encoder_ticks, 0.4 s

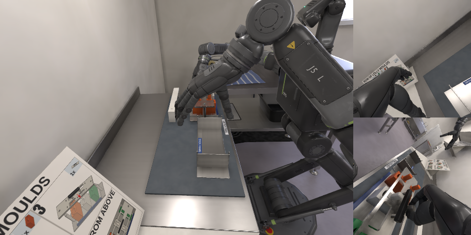R joints 104 58 -87 104 113 -60 -52, 488 -180 128, 32 2 -95, 1 100 3, 2, tips 15 34 125, 16 58 126, 6 45 64, -10 42 58, -21 42 52. L joints 114 64 -65 92 83 -100 26, 479 380 302, 0 0 -100, -100 0 0, 96, tips 15 12 123, 21 -106 124, 4 -106 125, -13 -107 122, -28 -104 102. Torso joints 252. Base. Camera 501 747 534, 11 -84 -54, -99 -8 -8
3228,2713,1063,3233,3337,1362,1461,2,15,34,125,16,58,126,6,45,64,-10,42,58,-21,42,52,3350,2771,1304,3094,2989,914,2347,96,15,12,123,21,-106,124,4,-106,125,-13,-107,122,-28,-104,102,252,0,0,2048

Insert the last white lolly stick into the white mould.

3228,2713,1063,3233,3337,1362,1461,8,15,30,125,15,61,126,6,45,64,-10,41,58,-21,41,53,3350,2771,1304,3094,2989,914,2347,96,15,12,123,21,-106,124,4,-106,125,-13,-107,122,-28,-104,102,252,0,0,2048
